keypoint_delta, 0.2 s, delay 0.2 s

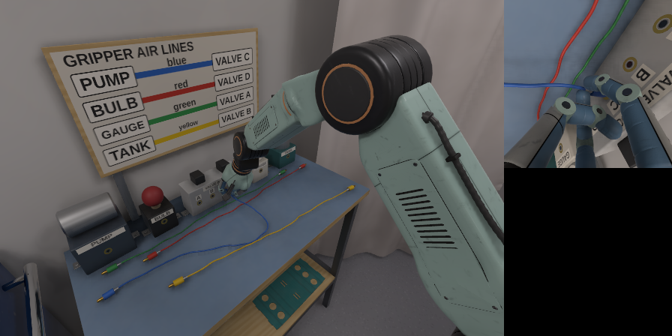R -84 513 623, -29 90 33, -59 -44 68, 15, tips 0 28 101, 11 -4 146, -6 -4 143. Base. Camera 564, -2 55 83, 100 3 0

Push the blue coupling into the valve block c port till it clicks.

R487499515492494509507505492t500500498i485503495m510508496 B500500500
